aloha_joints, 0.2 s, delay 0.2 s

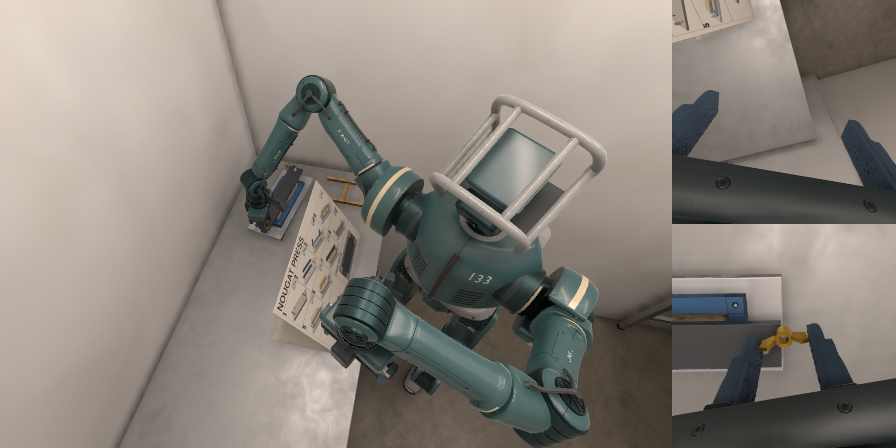R joints 12 125 -59 111 -62 43 -139, 226 -559 101, 0 1 -100, 83 56 1, 41. L joints 122 2 -77 64 -65 115 -109, 415 -28 455, 0 0 -100, 0 100 0, 110. Torso joints 448. Base. Camera 549 47 1073, -41 -37 -83, -67 74 0
[2.122, 0.038, -1.341, 1.122, -1.140, 2.003, -1.896, 1.00, 0.214, 2.176, -1.024, 1.935, -1.076, 0.742, -2.421, 0.37, 0.448, 0.000, 0.000, 0.000]

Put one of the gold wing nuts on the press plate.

[2.122, 0.038, -1.342, 1.122, -1.140, 2.003, -1.896, 1.00, 0.280, 2.146, -1.088, 1.847, -1.062, 0.784, -2.645, 0.32, 0.448, 0.000, 0.000, 0.000]
